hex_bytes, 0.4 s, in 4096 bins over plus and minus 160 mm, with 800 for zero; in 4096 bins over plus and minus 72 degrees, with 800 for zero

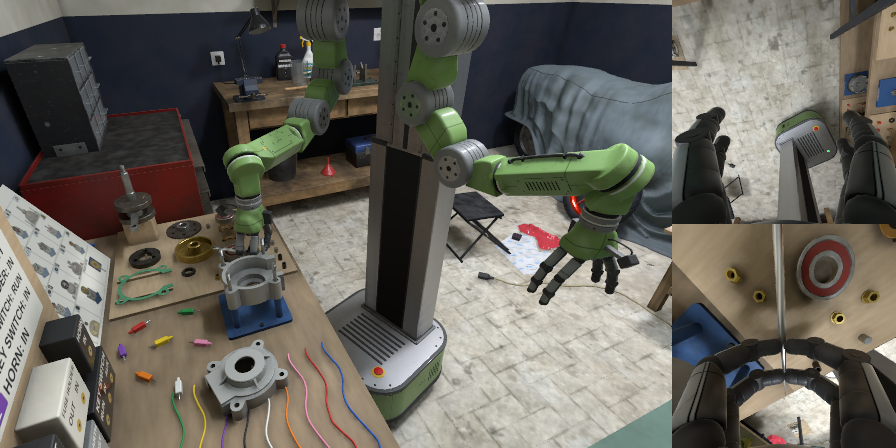R -211 591 811, 0 100 0, 20 0 98, 1, tips 19 -9 130, 18 8 130, -18 7 130, -18 -7 130. L 470 519 594, 0 100 0, -98 0 -20, 126, tips 18 74 147, 18 -74 147, -18 -74 147, -18 74 147. Base. Camera 645, 0 52 85, 100 1 0

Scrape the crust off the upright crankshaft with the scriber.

92A8587C97FD81A7DFFFF80081B7EC8007E57ED8007E07EC80081A7EC800800800800800800000800800800800800800800800800800800800800800800
